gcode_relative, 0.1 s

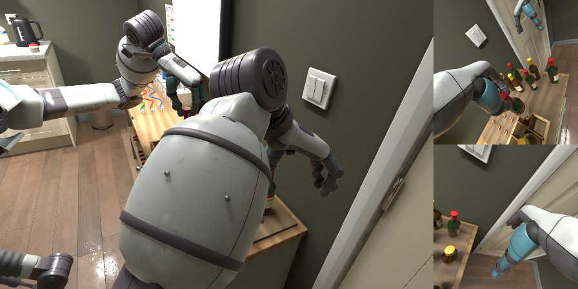R 853 -172 1069, 0 0 -100, 100 0 0, 119, tips 21 -13 152, 30 130 154, 6 130 155. L 671 177 1079, 5 -2 -100, -91 42 -5, 14, tips 21 -39 153, 30 -75 155, 6 -71 154. Base. Camera 636 -504 1397, 16 83 -54, 99 -17 4

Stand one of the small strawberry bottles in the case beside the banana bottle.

T2 G91 G1 X-2.3 Y17.3 Z1.3 A0.0 B0.0 C0.0 S0.1
